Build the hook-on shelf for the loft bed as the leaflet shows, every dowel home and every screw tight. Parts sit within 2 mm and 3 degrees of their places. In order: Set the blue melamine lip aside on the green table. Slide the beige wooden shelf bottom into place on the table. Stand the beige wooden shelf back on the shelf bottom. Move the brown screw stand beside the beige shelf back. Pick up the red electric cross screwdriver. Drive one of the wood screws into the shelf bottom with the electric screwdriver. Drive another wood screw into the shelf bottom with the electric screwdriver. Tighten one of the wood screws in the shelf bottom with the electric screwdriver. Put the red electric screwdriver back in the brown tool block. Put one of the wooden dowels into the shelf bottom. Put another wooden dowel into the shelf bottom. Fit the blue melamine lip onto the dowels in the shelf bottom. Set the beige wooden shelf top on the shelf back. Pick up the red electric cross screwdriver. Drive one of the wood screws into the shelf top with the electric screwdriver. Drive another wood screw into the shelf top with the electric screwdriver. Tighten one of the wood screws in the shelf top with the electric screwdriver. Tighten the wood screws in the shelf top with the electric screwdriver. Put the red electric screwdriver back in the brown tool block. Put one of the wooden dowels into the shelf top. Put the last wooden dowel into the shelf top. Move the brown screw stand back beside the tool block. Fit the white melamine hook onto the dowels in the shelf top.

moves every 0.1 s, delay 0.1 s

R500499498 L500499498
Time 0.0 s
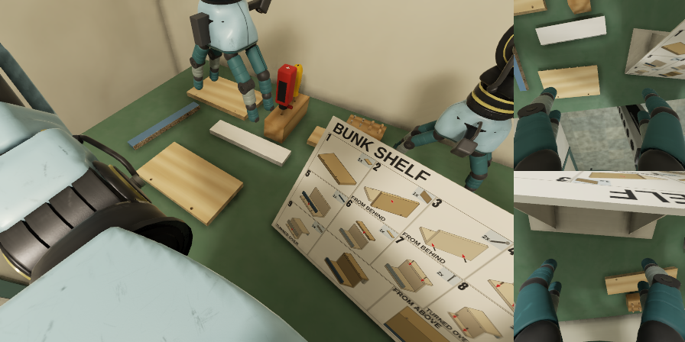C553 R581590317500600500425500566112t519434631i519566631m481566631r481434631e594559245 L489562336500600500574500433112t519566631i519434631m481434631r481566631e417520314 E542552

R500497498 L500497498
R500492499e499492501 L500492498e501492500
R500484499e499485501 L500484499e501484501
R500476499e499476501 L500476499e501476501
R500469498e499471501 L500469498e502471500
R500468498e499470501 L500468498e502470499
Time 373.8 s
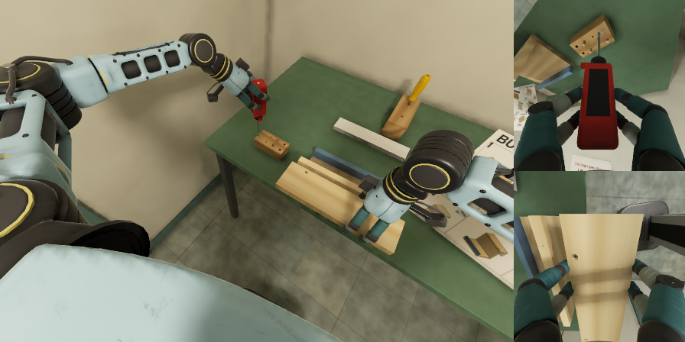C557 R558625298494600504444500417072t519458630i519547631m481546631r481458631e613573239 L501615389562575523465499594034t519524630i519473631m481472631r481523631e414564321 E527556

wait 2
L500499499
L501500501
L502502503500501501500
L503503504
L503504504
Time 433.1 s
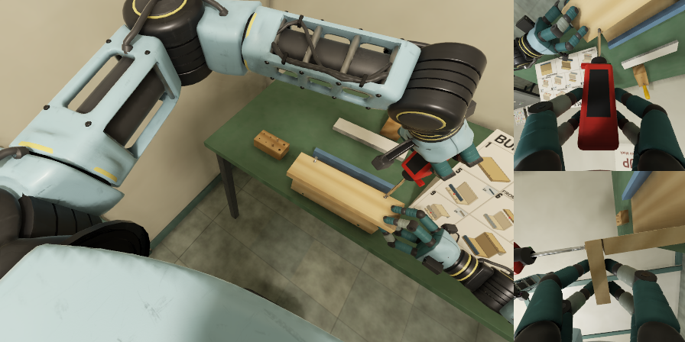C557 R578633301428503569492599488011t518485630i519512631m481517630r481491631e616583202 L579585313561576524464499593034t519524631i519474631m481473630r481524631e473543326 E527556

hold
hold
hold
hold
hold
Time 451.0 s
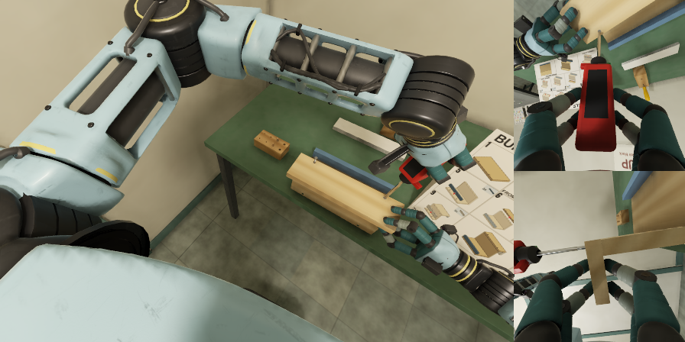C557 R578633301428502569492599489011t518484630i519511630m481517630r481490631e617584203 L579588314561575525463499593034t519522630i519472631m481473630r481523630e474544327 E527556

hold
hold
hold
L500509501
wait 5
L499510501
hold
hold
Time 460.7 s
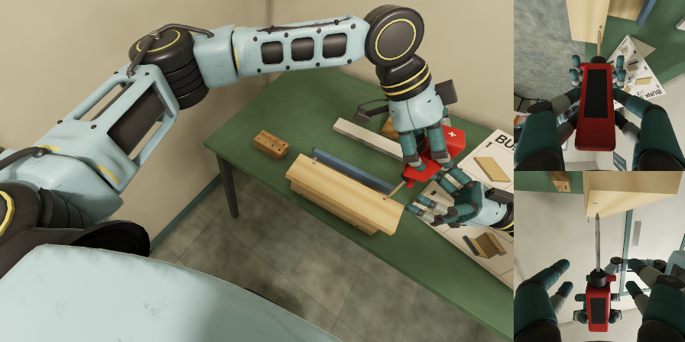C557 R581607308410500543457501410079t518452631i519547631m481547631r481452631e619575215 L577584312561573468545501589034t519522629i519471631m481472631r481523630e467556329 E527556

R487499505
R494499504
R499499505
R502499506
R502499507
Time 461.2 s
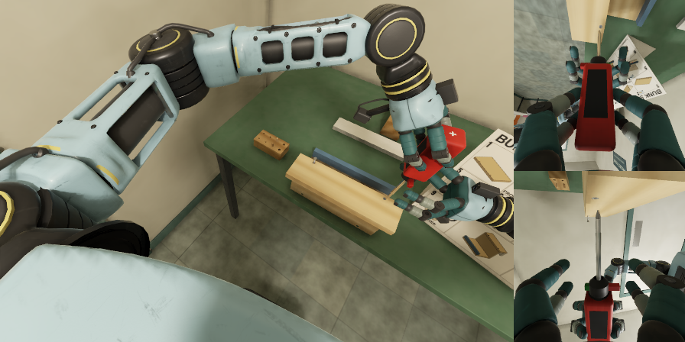C557 R578607311410500543457501410079t518452631i519547631m481547631r481452631e619574217 L577584312561573468545501589034t519522629i519471631m481472631r481523630e467556329 E527556

R502500506
R501500505
R501500505
R501500504
R501500504
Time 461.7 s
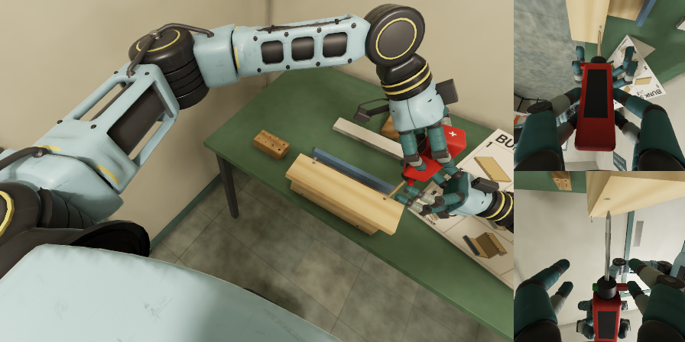C557 R579607313410500543457501410079t518452631i519547631m481549631r481452631e618575220 L577584312561573469545501589034t519522629i519471631m481472631r481523630e467556329 E527556

R500499504m500498500
R500499504
R500499503m500495500
R500499502
R500499501m500492500
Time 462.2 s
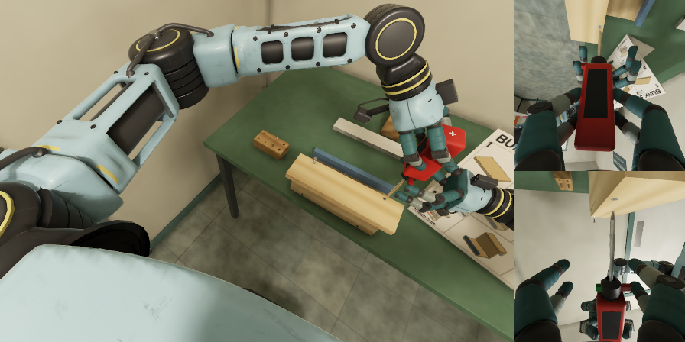C557 R580607315410500543457501410079t518452631i519547631m481553630r481452631e618576222 L577584312561573469545500589034t519522629i519472631m481472631r481523630e467556329 E527556

R499499500m500491501
R497499498m500497500
R496499495m500498501 L498498499499500500500
R495499493
R495499491
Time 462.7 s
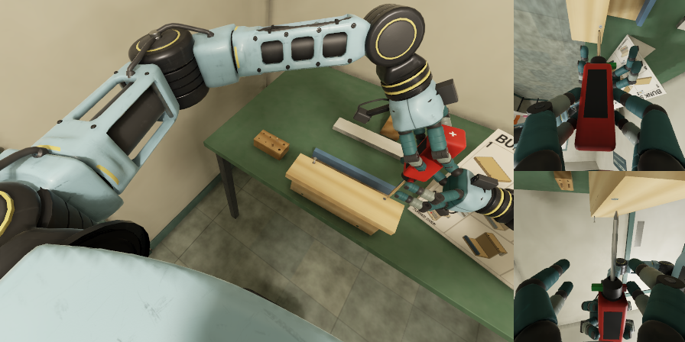C557 R579607315410500543457501410079t518452631i519547631m481547631r481452631e618576222 L577584312561573468545501589034t519522629i519471631m481472631r481523630e467556329 E527556

R494498491m500501500
R495498492
hold
R498499497
hold
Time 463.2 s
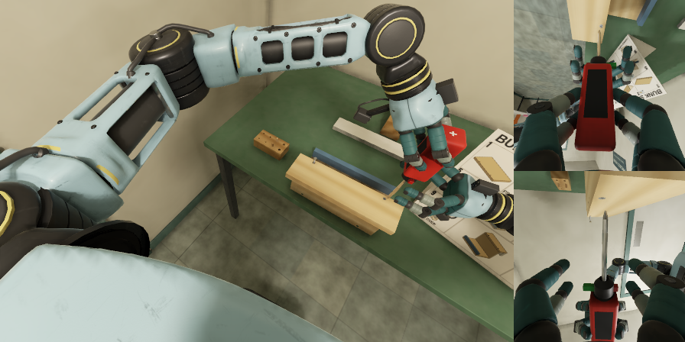C557 R578607312410500543457501410079t518452631i519547631m481547631r481452631e619575218 L577584312561572468545502589034t519522629i519471631m481472631r481523630e467556329 E527556

hold
L498500500
R498499499 L499502500501499500500
L499504501501499501500
L499505501501499501500
L499505501
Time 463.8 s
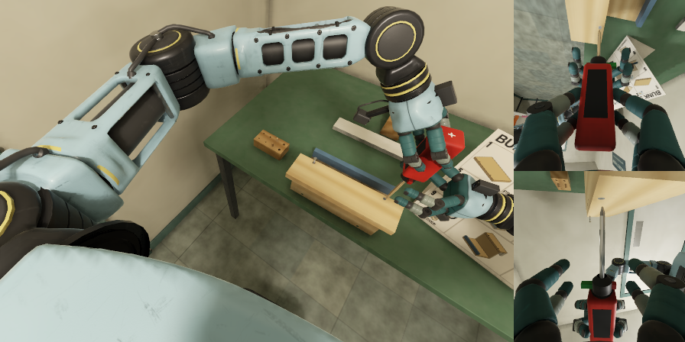C557 R578607312410500543457501410079t518452631i519547631m481548631r481452631e619575218 L577585312561573469544501590034t519522629i519471631m481472631r481523630e467556329 E527556

L498505500
L498503500
L498502500
L498502500
L499503499
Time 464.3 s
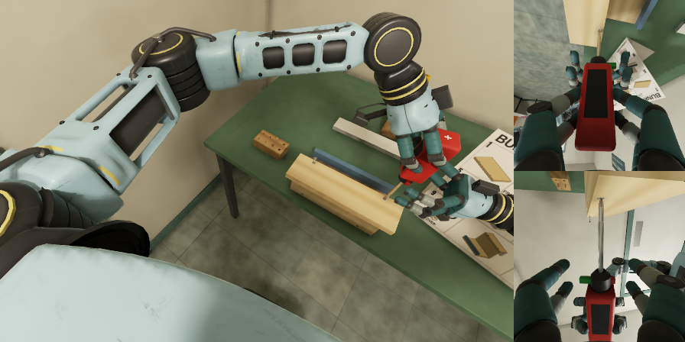C557 R578607312410500543457501410079t518452631i519547631m481548631r481452631e619575218 L578587313561573469544501590034t519522629i519471631m481472631r481523630e468557329 E527556

L500505499
L500506499
L500507499
L500508499
L500507499e501499500
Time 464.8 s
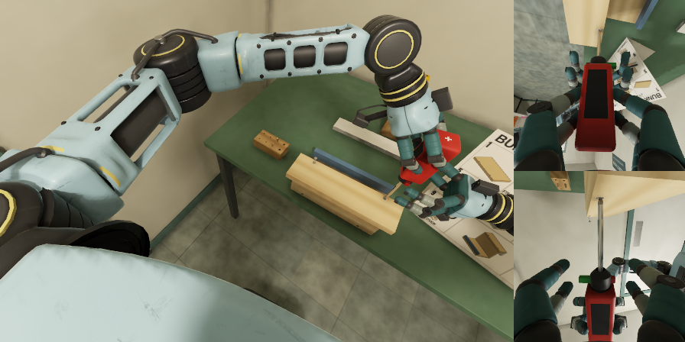C557 R578607312410500543457501410079t518452631i519547631m481548631r481452631e619575219 L578587313561573469544501590034t519522629i519472631m481472631r481523630e469558329 E527556

L500508499
hold
hold
hold
hold
hold
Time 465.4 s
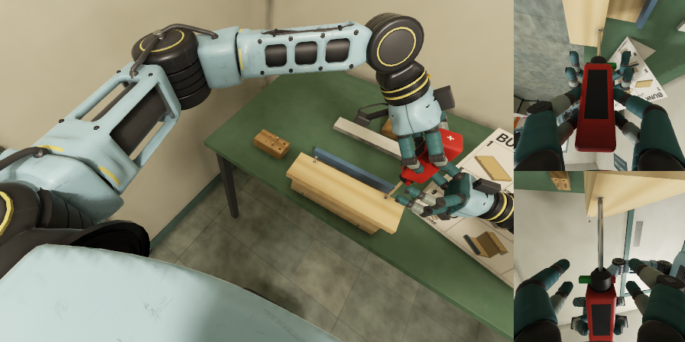C557 R579606312410500543457501410079t518452631i519547631m481548631r481452631e619575219 L578587313561573469545501589034t518522629i519472631m481472631r481523630e469556329 E527556

hold
L499507500
L499506500
L499505501
L499503501
L499501501
L498500501
L498499500
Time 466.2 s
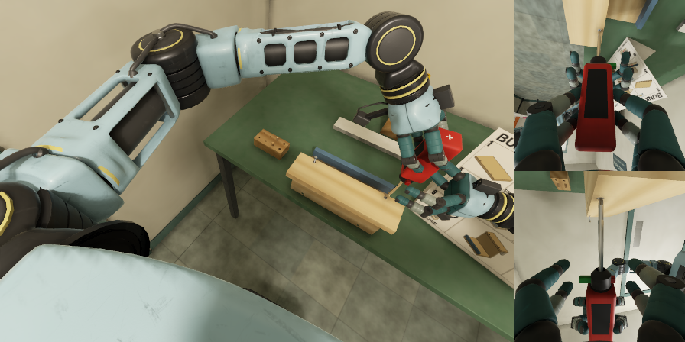C557 R578606312410500543457501410079t518452631i519547631m481548631r481452631e619575219 L578586313560573469545501589034t519522629i519472631m481472631r481523630e468556329 E527556

L498498500
L498496500
L498494500
L498492500
L497491499
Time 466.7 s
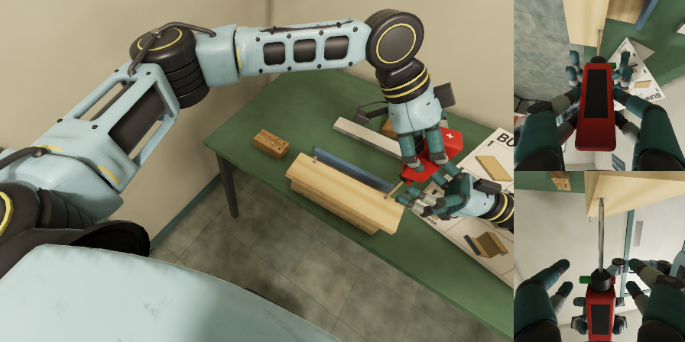C557 R578606312410500543457501410079t518452631i519547631m481548631r481452631e619575218 L578586313561573469544502590034t519522629i519471631m481472631r481523630e468556329 E527556

L497491499
L498492499
L498494499
hold
hold
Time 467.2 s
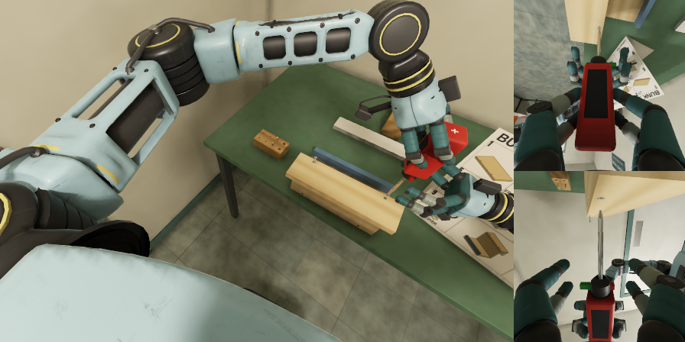C557 R578606312410500543457501410079t518452631i519547631m481548631r481452631e619575218 L578583313561573469544501590034t519522629i519471631m481472631r481523630e468554329 E527556

hold
L498501499
L498503499
L498505499500500499500
L498505499
L497505499
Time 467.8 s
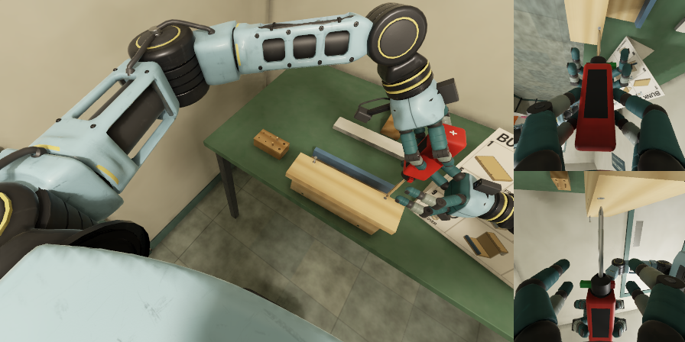C557 R578606312410500543457501410079t518452631i519547631m481548631r481452631e619575218 L578584313561573469544501590034t519522629i519471631m481472631r481523630e468555329 E527556

L497505499
L498504499
L498503499
L499502500
L498502500
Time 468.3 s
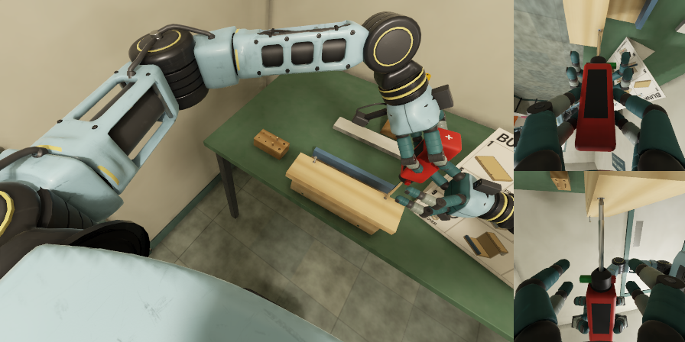C557 R578606312410500543457501410079t518452631i519547631m481548631r481452631e619575218 L577586313561573469544501590034t519522629i519472631m481472631r481523630e467556329 E527556

L499503499t500465480i500554462m500553464
L499504499
L500506499
L500507499
L500508499
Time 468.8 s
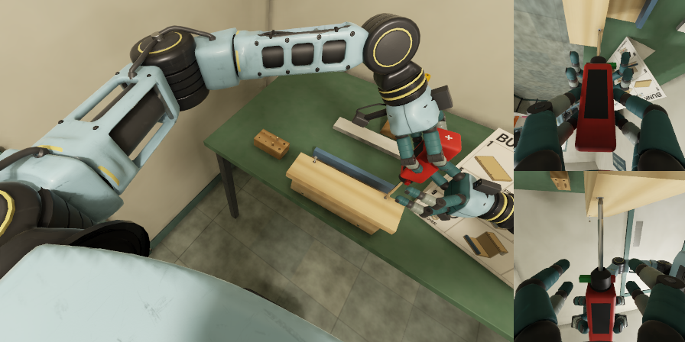C557 R578606312410500543457501410079t518452631i519547631m481548631r481452631e619575219 L578587313562573469544501590034t519522629i519472631m481472631r481523630e468557329 E527556

L501510499
hold
L501511500
hold
hold
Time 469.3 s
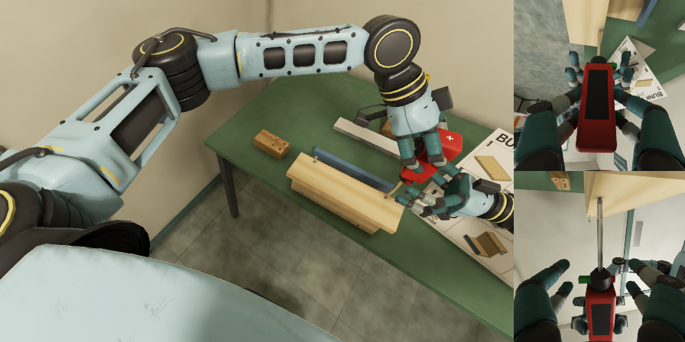C557 R579606312410500543457501410079t518452631i519547631m481548631r481452631e620575219 L578587313561572469545500589034t518523629i519472631m481472630r481523630e469557330 E527556

hold
hold
hold
hold
L500510500
